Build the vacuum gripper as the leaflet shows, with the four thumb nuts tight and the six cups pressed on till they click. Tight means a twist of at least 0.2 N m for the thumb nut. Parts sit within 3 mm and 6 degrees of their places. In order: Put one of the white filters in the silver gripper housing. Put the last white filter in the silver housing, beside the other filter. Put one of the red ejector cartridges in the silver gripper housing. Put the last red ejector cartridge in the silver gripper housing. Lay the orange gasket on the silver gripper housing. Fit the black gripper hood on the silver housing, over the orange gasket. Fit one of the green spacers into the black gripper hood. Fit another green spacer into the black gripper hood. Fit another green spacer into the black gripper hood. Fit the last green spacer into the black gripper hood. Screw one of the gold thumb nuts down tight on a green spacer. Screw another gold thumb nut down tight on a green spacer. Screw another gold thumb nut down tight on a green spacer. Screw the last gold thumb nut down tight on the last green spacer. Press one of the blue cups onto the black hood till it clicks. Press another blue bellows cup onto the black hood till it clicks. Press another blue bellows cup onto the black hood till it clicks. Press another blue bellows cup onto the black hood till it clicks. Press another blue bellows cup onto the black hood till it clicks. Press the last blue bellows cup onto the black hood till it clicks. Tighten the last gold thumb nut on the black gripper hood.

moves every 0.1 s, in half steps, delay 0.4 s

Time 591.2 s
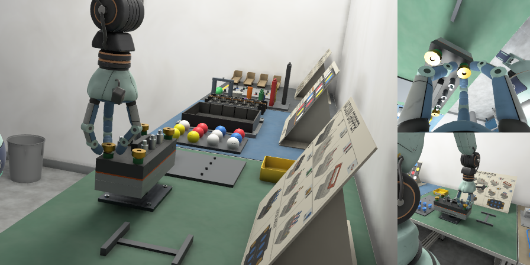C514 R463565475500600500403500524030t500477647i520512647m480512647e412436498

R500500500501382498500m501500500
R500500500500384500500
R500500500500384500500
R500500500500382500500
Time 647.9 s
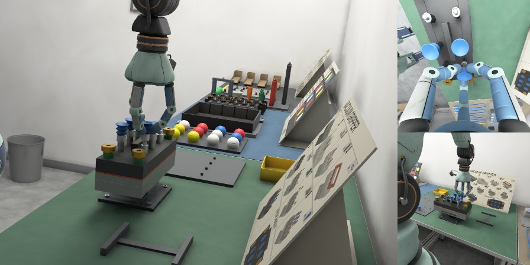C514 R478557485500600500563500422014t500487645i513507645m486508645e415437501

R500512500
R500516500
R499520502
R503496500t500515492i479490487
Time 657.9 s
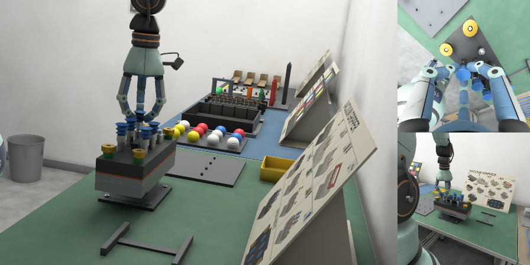C514 R472557512500600500515500401018t500483646i515507646m485509646e410434510

R499514502t500514493i482490489m518490490
R500518500t500515492i480489487m520488488
R502500501t500517492i478487486m522487486
Ri477488486
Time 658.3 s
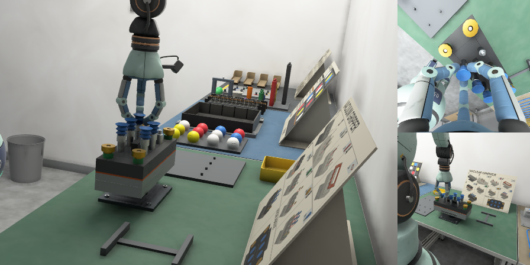C514 R472559511500600500515500401018t500483645i515507646m485509646e411434510

hold
Rt500517491
hold
hold
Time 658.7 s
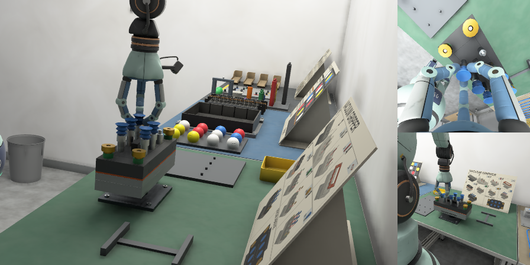C514 R472559511500600500515500401018t500483645i515507646m485509646e412434510

Rt500516492i478488486
Rt500508497i489494495m511493495
Rt500499500i500500501m500500501
Rt500498500i502501500m498501500
Rt500497500i503501500m498501500
Ri502501499
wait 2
Rm500500499
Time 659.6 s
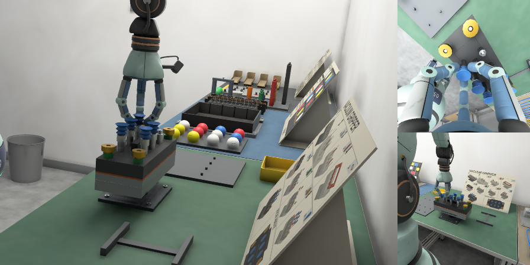C514 R472559512500600500515500401022t500482646i516509646m482510647e412434510

Rt500496500i504503500m496502499
Rt500495501i504503501m496502500
Ri504503501
Rt500497501
R500492500
R500480500t500499500
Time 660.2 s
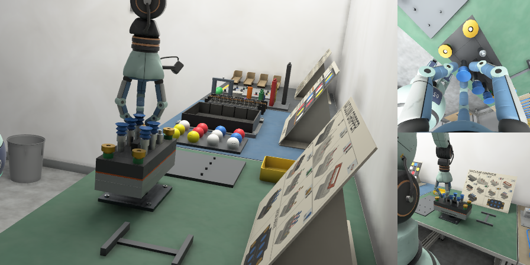C514 R472559512500600500515500401029t500478646i519511646m480512646e412434510

R500464506500498500500
R500448516500492500500
R503460545500478500500
R507492583500462500500
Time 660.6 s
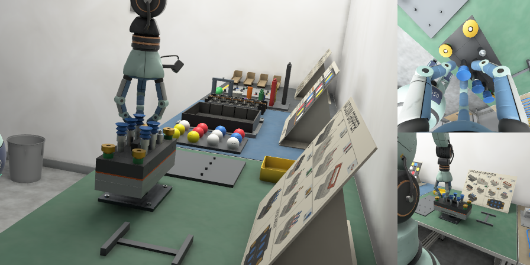C514 R472558512500600500515500401035t500474647i522513646m478513646e411434510

R509520609502450501500
R507536613502448501500
R506546612502448501500
R507552607503448500500
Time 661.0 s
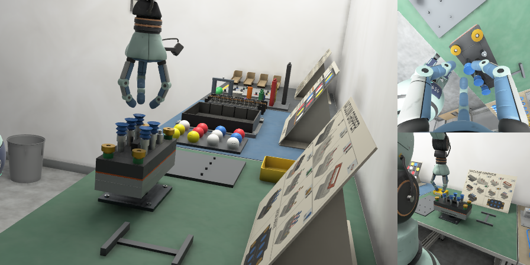C514 R472550516501600500523500403035t500474647i522513647m478513646e406432511

R507558604501450498500
R507560602501452498500
R506560590503458500500
R505558571503466500500
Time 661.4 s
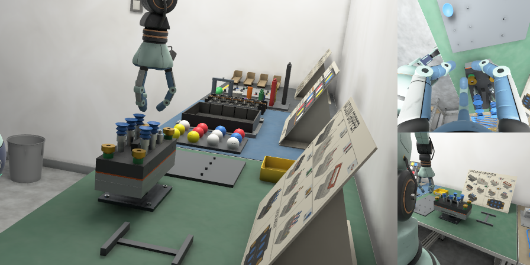C514 R474558543500600500562500421035t500474647i522513647m478513646e414436519

R503554551503476500500
R501548533502484501500
R501538517501492498500
R500530506
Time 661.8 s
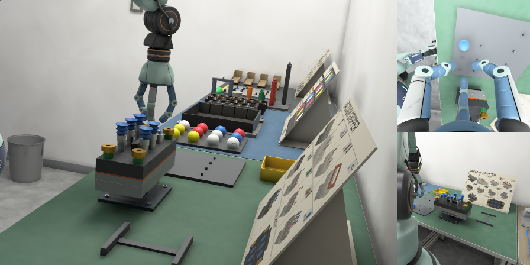C514 R476571564500600499585500447035t500474647i522513647m478513646e424444531

R500518500
R500510500
R500506500
hold
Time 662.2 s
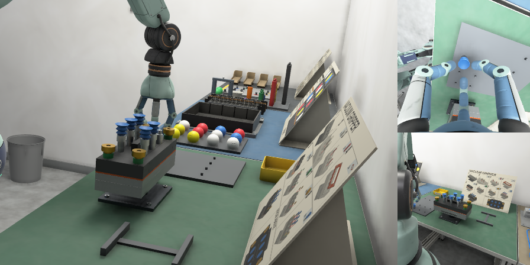C514 R476580571500600500590500456035t500474647i522513647m478513646e430451538

hold
hold
R501510498
R500520497t500505500i496498500m503498500
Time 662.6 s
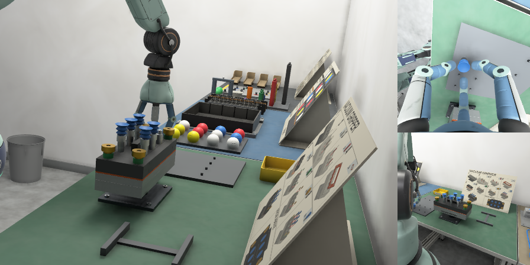C514 R476583571500600500590500456035t500474647i522513647m478513646e431453539

R498526499
R498526499t500505500i496498500m504498500
R500518500t500505500i496497500m504498500
R500512500t500505500i496497500m504498500
Rt500505500i496497500m504498500
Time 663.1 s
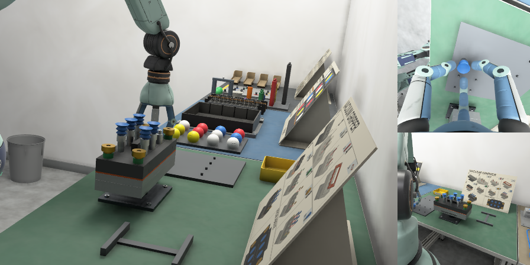C514 R476585570500600500590500456034t500475647i522512647m478513646e432454539

R500502500t500500499i499500500m501499501
Rt500507496i490495495m508495496
Rt500514493i481490489m517490490
Rt500520490i476486484m524486484
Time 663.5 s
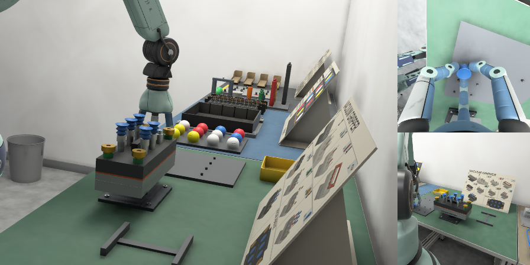C514 R476589570500600500590500456023t500482647i517510647m483510646e434456540

hold
R500500500t500518491m521488486
R500498500t500517491
R500486500m519489487
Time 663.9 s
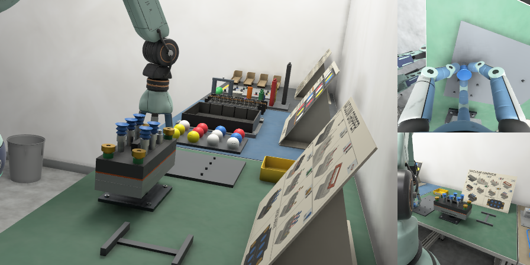C514 R476589570500600500590500456019t500484646i515509646m484509646e434457540

R500472497500498500500
R502456486500494500500
R505440470500488500500
R508430443499476502500
